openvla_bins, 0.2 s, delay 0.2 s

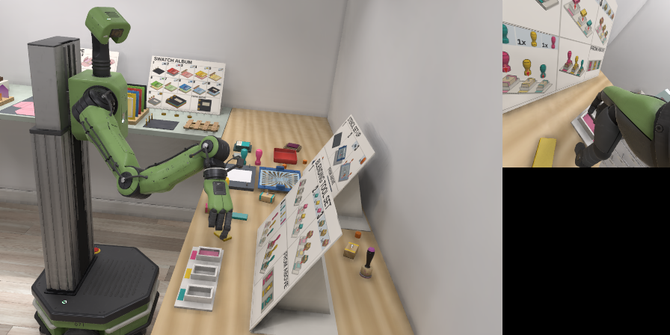R -89 171 1168, -18 91 37, 31 41 -86, 40, tips 14 9 116, 15 84 117, 6 43 74, -10 40 66. Base. Camera 675, 10 -92 -39

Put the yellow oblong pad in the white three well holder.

130 125 143 125 101 125 106 128 128 128 128 128 128 128 128 128 128 128 128 128 128 128
